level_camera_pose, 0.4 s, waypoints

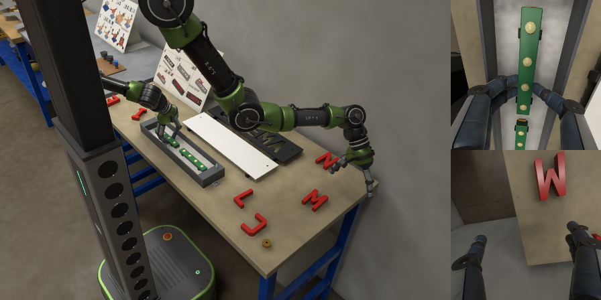R 426 859 863, 0 100 0, -59 0 81, 126, tips 0 -75 146, 12 74 147, -12 74 147. L -236 930 1193, -4 100 -3, 78 4 63, 18, tips 0 17 144, 12 -18 146, -12 -18 146. Base. Camera 961, 0 64 77, 100 0 0
R606715466500600500441500581126t500500500i500500500m500500500 L441733548496600497578504563018t500500500i500500500m500500500 B500500500

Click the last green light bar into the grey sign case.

R607715466 L441732548496600497578505563005t500501500i500499500m500499500
